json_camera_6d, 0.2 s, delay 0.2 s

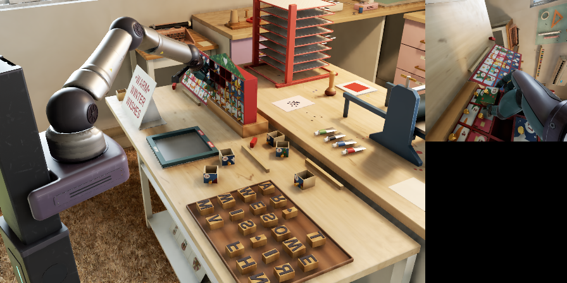R -16 -244 1795, 61 53 59, -42 -42 81, 25, tips 16 19 124, 15 73 126, 6 45 63, -10 43 56, -22 42 51. Base. Camera 788, -3 -87 -49
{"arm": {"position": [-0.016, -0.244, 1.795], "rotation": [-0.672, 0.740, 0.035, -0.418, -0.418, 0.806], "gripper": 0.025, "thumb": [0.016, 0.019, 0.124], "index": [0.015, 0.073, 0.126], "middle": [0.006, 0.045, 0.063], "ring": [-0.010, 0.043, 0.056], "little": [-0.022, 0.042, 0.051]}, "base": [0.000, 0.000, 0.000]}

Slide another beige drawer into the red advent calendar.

{"arm": {"position": [-0.017, -0.244, 1.795], "rotation": [-0.671, 0.740, 0.035, -0.419, -0.418, 0.806], "gripper": 0.024, "thumb": [0.016, 0.018, 0.124], "index": [0.015, 0.074, 0.126], "middle": [0.006, 0.045, 0.063], "ring": [-0.011, 0.043, 0.056], "little": [-0.021, 0.042, 0.050]}, "base": [0.000, 0.000, 0.000]}
